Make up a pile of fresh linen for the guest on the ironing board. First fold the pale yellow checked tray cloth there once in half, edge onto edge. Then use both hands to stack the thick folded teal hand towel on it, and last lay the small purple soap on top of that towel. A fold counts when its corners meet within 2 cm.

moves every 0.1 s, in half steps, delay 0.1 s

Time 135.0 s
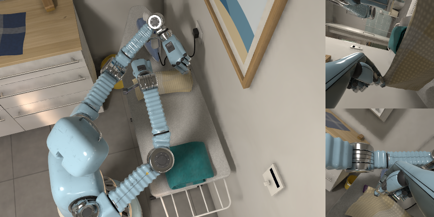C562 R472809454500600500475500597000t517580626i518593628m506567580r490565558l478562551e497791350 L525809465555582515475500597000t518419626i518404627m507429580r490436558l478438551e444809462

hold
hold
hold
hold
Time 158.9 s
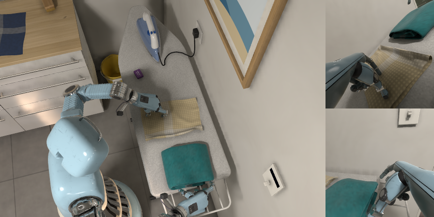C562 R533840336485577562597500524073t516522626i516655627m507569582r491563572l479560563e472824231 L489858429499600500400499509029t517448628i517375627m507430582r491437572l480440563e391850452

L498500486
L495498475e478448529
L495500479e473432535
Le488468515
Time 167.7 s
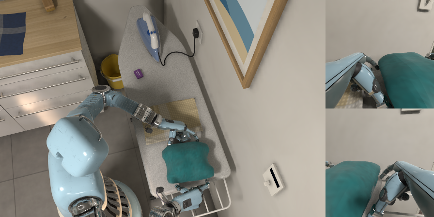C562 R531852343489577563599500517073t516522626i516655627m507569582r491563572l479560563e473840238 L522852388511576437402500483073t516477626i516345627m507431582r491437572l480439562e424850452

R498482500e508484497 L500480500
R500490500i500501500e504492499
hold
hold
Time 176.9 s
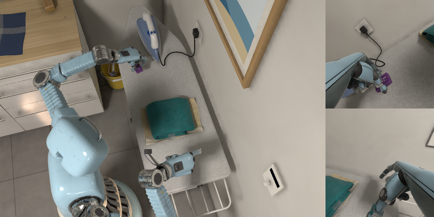C562 R520825367487587548597500525073t517523626i516655628m507569582r491563572l479560563e506832278 L468841489500600500411500454009t518435627i516388627m507431579r491438559l478437551e366820454

L551468420500510500500
L554484414500510500500e531462522
Re501494494 L554492414500510500500t499488498i502516497m501501496r500499499
L556496413500510500500
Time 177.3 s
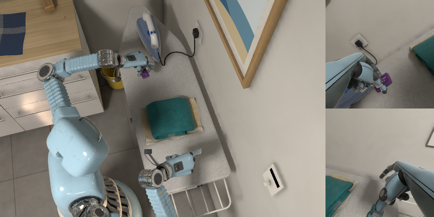C562 R521825367487587548597500525073t517523626i516655628m507569582r491563572l479560563e507833278 L478832473500600501409500459009t517435627i516388627m506432579r490436558l478437551e372813459

L556494413498510500500
L556496413498508500500
L556496413500508498500
L554496412500510498500
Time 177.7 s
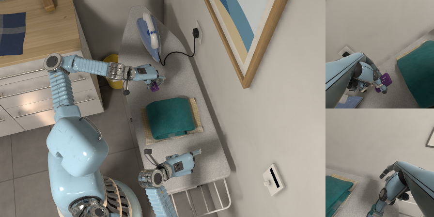C562 R521825367487587548597500525073t517523626i516655628m507569582r491563572l479560563e507832277 L490832454499600500406500465009t517435627i516388627m507432578r490436557l478437551e384800464

R500498498500498500500 L554498412498510500500
L556502413498510500500
L551514424498510498500e577394466
L538532441e571426467
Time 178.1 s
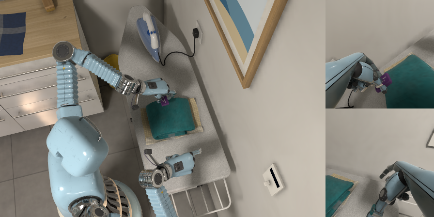C562 R521825367487587548597500526073t517523626i516655628m507569582r491563572l479560563e507831277 L502832434499600501404499471009t517435627i516388627m507432578r490436557l478437551e401776462

L523544463498504498500
L508546483
L501538496
L500524502
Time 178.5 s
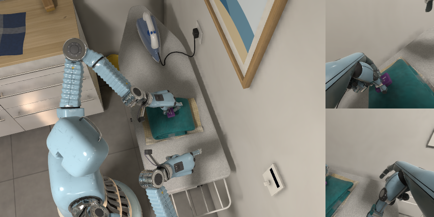C562 R521825367487587548597500526073t517523626i516655628m507569582r491563572l479560563e506831277 L508840425500600500403500474009t517435627i516388627m507432578r490436557l478437551e413765456

L500512502
hold
hold
L500500500
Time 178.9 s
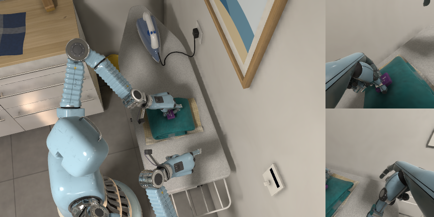C562 R521825367487587548597500526073t517523626i516655628m507569582r491563572l479560563e506832277 L507844425500600500403500474009t517435627i516388627m507432578r490436557l478437551e415765456

hold
Lt500495499i501508499m500501498
Lt500499500i500500501m500501500
Lt500502500i500498500m500501500
Lt500504501i500496500m500500499
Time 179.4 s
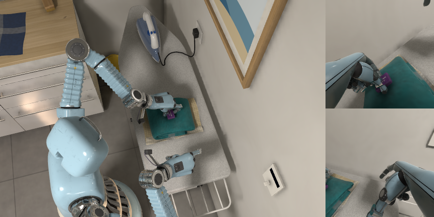C562 R521825367487587548597500526073t517523626i516655628m507569582r491563572l479560563e506832277 L507844425500600500403500474010t517436627i516387628m506432579r490436557l478437551e415765456

Lt499510501i500489499m500499500r500500502l500500502
Lt499515501i501485500m500499501r500501508l501502506
Lt498511500i500490500m501499502r500501506l501501504
Lt499505500r500503506l502501507
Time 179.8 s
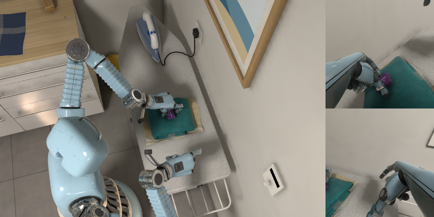C562 R521825367487587548597500526073t517523626i516655628m507569582r491563572l479560563e506832277 L508844425500600500403500474028t517447628i516374627m506432580r491437562l478439555e415765456

Lr500502505l501500505
Lm500499501r500502505l501500505
Lt499500500r500500503l501500503
Lr500499502
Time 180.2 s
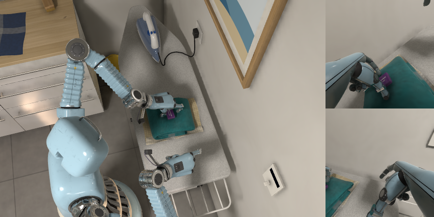C562 R521825367487587548597500526073t517523626i516655628m507569582r491563572l479560563e506832277 L508844425500600500403500474031t517449628i516372627m507431581r491439569l479439561e415765456

Lr500499502l501500501
Ll501500501
L500492500r499499502
L500480500
L498464500
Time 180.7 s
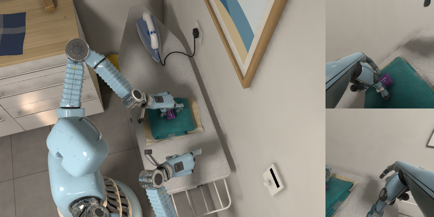C562 R521825367487587548597500526073t517523626i516655628m507569582r491563572l479560563e506832277 L508843425500600500403500475031t517449628i516372627m507431581r491438571l479439563e415765456

L498450500
L492442513
L481436534
L470440556
